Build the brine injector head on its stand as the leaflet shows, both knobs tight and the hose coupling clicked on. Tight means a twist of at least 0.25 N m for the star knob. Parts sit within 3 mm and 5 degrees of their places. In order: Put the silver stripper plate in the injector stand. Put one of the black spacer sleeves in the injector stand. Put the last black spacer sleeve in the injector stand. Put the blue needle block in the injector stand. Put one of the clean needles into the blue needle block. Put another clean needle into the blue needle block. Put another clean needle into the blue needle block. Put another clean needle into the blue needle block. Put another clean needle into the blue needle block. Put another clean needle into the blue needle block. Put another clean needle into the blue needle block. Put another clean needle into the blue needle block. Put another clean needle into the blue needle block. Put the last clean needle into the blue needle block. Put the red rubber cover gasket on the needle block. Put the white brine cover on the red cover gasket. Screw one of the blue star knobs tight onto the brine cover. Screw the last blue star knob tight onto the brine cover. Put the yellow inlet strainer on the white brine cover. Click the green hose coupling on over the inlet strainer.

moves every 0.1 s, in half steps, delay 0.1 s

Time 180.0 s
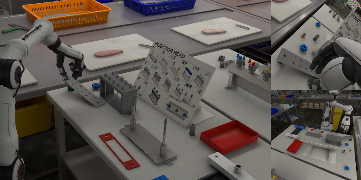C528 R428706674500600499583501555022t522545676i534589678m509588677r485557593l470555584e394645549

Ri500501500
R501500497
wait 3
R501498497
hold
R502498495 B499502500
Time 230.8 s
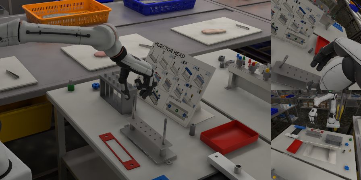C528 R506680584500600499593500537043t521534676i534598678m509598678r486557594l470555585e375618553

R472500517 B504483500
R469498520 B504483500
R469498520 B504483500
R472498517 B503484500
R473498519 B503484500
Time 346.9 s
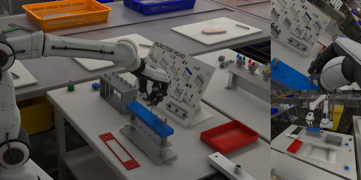C528 R522689588505600505583493555000t522555677i534574678m509577677r486560582l469559574e397617528

hold
hold
R498504501
R496510501t503507498i499497499
R498518501
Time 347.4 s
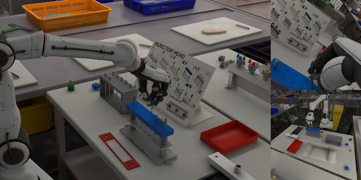C528 R522690588506600505583493555000t522555677i534574678m509577677r486560582l469559574e397617528

R501522502
R501528502
R498528501t500508498
R499526498
R499526498
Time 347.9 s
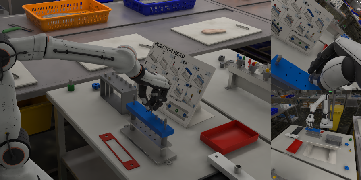C528 R522696589505600505583493555000t522555677i534574678m509577677r486560582l469559574e399617529

R499520498
R499512498
R499506498
R500502500
hold
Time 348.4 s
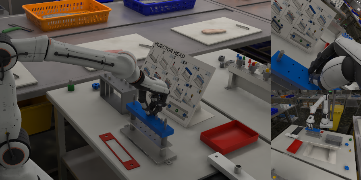C528 R522701589506600505583493555000t522556677i534574678m509577677r486560582l469559574e399617529

hold
Rt500505498i499497499m500498499
Rt500502500i500499500m500499500
Rt500499500i500501500m500501500
Rt500499500i500502500
Rt500498500i500502500m500502500
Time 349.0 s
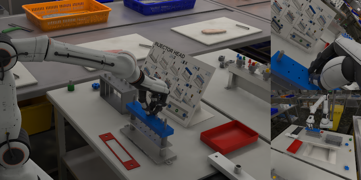C528 R522701589506600505583493555001t521555677i534575678m509578678r486560582l469559574e399617529

Rt500497500i500503500m500503500
Rt500494500i500507500m500507500r500499502l500499502
Rt500490500i500511500m500510500
Rt500490500i500508500m500506500r501496505l501498508
Rt500491500m500501500r500499508
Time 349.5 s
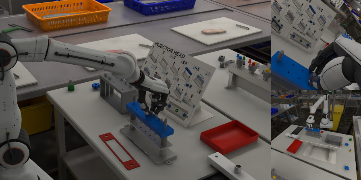C528 R522701589506600505583493555016t521549676i534584678m509587678r486558584l469558576e399617529

Rl500500505
Rr500501505l500500503
Rr500500503
Rr500500503
Rt500499501l500499501
R499498498r500500501
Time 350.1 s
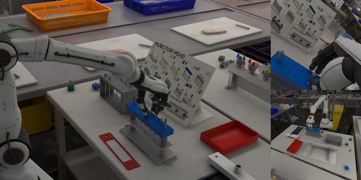C528 R522701589506600505583493555021t521544676i534586678m509586678r486557593l470556584e399617529

R500490500t500500501
R500478500
R500460500t500502500
R500450500t500503500
R500456500
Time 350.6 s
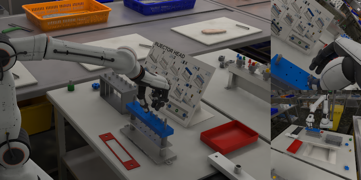C528 R523695589506600505584492555021t521544677i534586678m509586678r486557594l469555584e399617529

R500470500
R499486498
hold
hold
hold
R493488509t500498500i500502500m500502501
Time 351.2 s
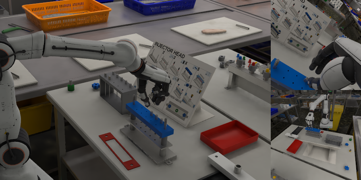C528 R523690589506600505583493555019t522546677i534586678m509586678r486557594l469555584e398617529

R485478523
R472476549m500502500
R459486571498500501500
R453492584
R452494587498498501500
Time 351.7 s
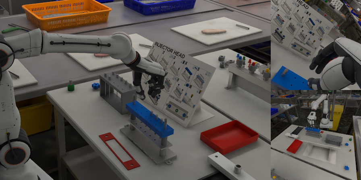C528 R517686599506600504584493554023t521545677i534588678m509588678r486557594l469555584e396617528

R451494585
R451496585
R451502585
R453506584500498500500
R453508584
